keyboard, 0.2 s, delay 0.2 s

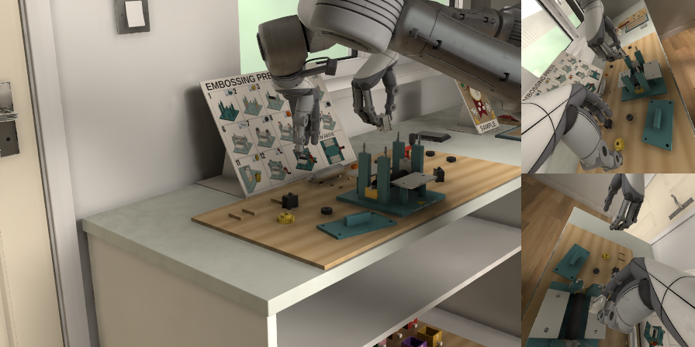R 255 321 1461, 21 97 10, -90 23 -37, 14, tips 16 35 134, 26 65 135, 7 66 135, -11 60 131. L 77 325 1273, 0 100 0, -27 0 -96, 62, tips 12 -12 134, 25 -90 136, 7 -90 135, -12 -90 131. Base. Camera 1281, -1 29 96, 100 3 0

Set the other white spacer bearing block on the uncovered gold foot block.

R> a11 f7 s20 q7 x14 L> x1
